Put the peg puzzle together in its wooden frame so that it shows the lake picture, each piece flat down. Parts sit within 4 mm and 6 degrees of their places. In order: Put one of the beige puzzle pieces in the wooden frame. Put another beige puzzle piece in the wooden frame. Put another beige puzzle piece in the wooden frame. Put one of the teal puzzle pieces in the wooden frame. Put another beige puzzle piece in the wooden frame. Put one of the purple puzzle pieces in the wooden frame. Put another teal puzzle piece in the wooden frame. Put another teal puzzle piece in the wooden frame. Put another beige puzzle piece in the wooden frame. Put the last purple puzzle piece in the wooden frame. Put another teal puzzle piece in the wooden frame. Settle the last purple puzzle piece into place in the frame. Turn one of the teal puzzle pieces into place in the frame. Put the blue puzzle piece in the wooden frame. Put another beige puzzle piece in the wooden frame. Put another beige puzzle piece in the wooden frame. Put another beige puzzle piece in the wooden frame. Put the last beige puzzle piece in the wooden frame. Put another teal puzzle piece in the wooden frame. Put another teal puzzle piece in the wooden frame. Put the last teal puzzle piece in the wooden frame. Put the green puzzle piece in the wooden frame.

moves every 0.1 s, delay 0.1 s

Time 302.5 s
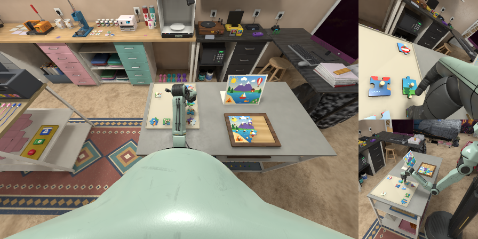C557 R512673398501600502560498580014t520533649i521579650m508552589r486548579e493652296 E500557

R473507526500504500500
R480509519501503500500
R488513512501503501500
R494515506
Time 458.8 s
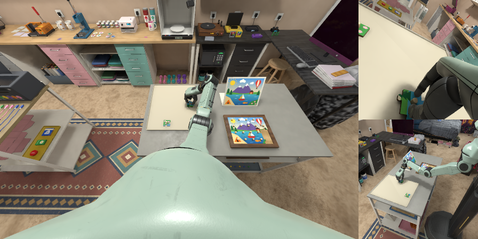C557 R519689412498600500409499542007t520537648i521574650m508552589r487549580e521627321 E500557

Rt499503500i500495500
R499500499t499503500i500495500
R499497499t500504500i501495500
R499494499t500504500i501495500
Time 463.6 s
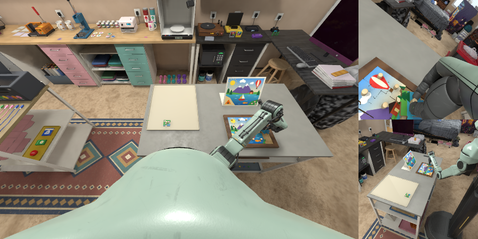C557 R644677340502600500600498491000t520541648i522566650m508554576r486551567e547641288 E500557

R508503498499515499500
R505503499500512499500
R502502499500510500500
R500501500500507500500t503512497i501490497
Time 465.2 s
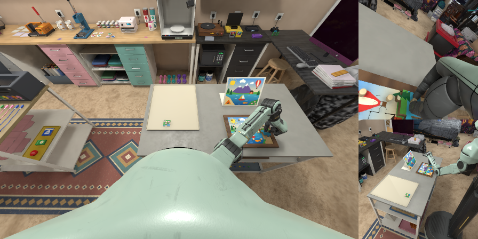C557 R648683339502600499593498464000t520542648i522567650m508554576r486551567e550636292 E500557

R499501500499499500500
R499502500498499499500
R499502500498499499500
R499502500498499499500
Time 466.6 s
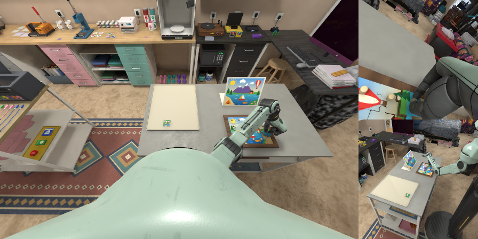C557 R649684339503600495594495467000t520542648i522567650m508554576r486551567e550635293 E500557

hold
R498501499
hold
R499502500
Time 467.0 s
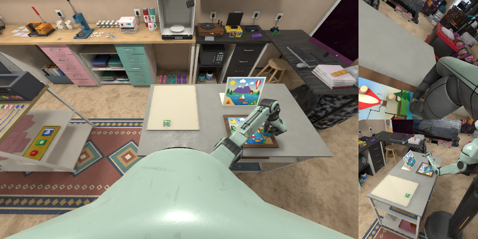C557 R648684339503600495594495467000t520542648i522567650m508554576r486551567e550636293 E500557

R499502500
hold
R498501499
R499502500
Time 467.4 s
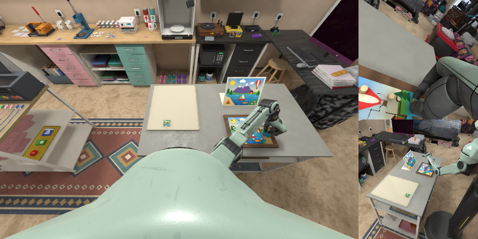C557 R649685339503600495594495467000t520542648i522567650m508554576r486551567e550636293 E500557

hold
hold
hold
R498500499500501500500
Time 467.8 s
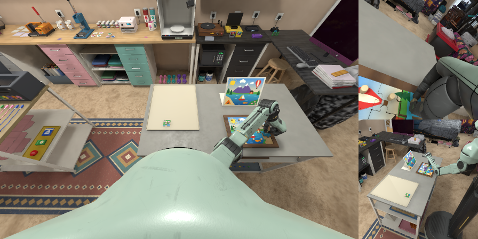C557 R649685339503600495594495467000t520542648i522567650m508554576r486551567e550635293 E500557

hold
hold
R498500500
R498500500499501499500
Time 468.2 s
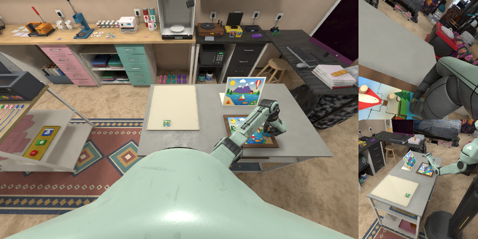C557 R648685339503600495594495466000t520542648i522567650m508554576r486551567e550635293 E500557

hold
R498500499
R498500499
hold
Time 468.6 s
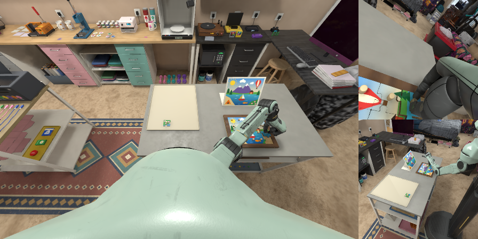C557 R648685339504600494594494465000t520542648i522567650m508554576r486551567e550635294 E500557

hold
R498500500500501500500
hold
R498500500500502500500
R498500500
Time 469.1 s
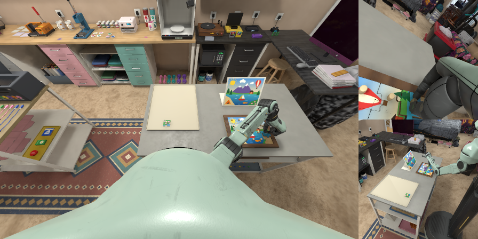C557 R648685339504600494593494464000t520542648i522567650m508554576r486551567e550635294 E500557

R498500500500501500500
hold
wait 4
R498501500500501499500
R498502499501501499500
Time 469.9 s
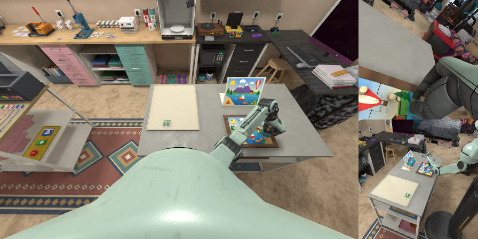C557 R648685339504600494592494462000t520542648i522567650m508554576r486551567e550635294 E500557

R498502499501500499500
R498501499501500498500
R498501500501500497500
R498501499502500498500
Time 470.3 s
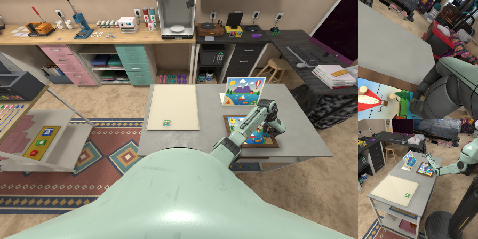C557 R648686339506600495592493461000t520542648i522567650m508554576r486551567e549637293 E500557

R498501499502500498500
R499502499
hold
hold
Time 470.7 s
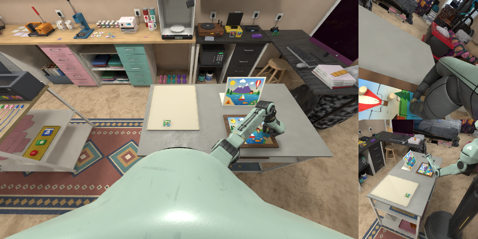C557 R648687339508600497592492461000t520542648i522567650m508554576r486551567e548638292 E500557

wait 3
Rt500505499i501494498
Rt499500500i500499500
Rt500499500i500501500
hold
Rt501499500i500501500
Ri500501500
Rt500495500i499505500m500500501r500500501
Rt500491500i499510499m500501504r500498506
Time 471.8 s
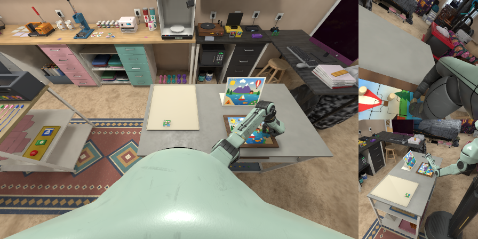C557 R648687339508600497592492461004t520539649i522570651m508554576r486551567e548638292 E500557

Rm500498508r500497509
Rt500497500i499506500m500498509r500497508
Rm500499507r500499506
Rm500500503r500500504
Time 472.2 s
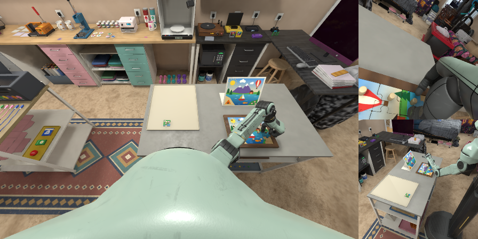C557 R648687339508600497592492461015t519532649i520580650m508553586r487548577e548638292 E500557

Rm500500503
hold
Rm500500502
Rm500500502
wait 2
R498499500r500500501
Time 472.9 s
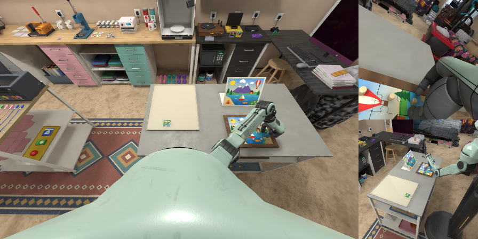C557 R648687339508600497592492461014t519533649i520580650m508552590r487548579e548638292 E500557

R498496500
R499493500
R499491500
R499488499
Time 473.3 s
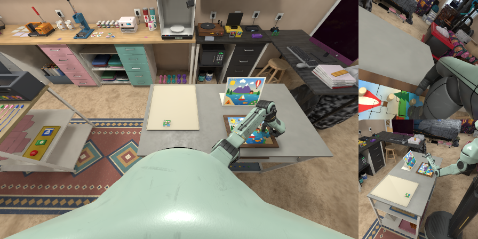C557 R648684339508600497592492461014t519533649i520580650m508552590r487548580e548638292 E500557

R499485500
R498485500500498500500
R497489500500494500500
R495493500500490500500
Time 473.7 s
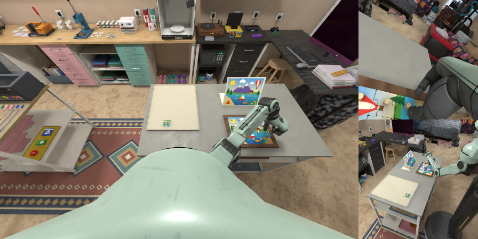C557 R648678339508600498593491464014t519533649i520580650m508552590r487548580e548638292 E500557

R492496500500487500500
R488499500500484500500
R483500502500483500500
R478500503500483500500
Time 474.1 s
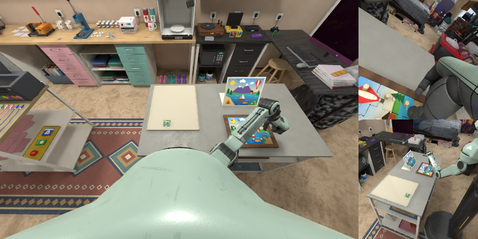C557 R645677339508600499598492484014t519533649i520580650m508552590r487548580e543644287 E500557

R474500503500483500500
R470501503499483501500
R468501504499482501500
R465500505500482501500
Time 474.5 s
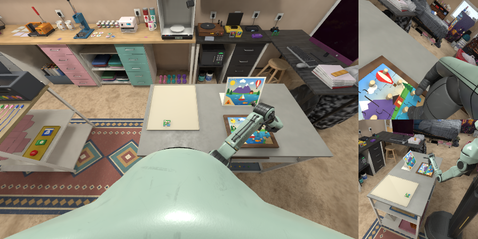C557 R634676341508600501599492511014t519533649i520580650m508552590r487548580e535651280 E500557

R462500505500483501500
R459500506500483501500
R457501506500483501500
R456501506500483501500
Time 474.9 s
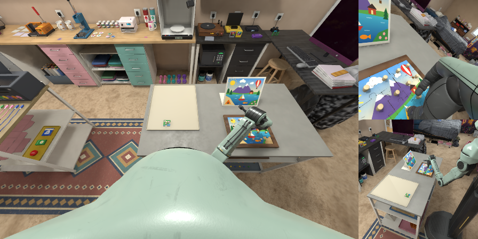C557 R617676344508600503593492537014t519533649i520580650m508552590r487548580e526657274 E500557

R456501507500483501500
R455501507499482502500
R454502506499482502500
R454501506500483501500
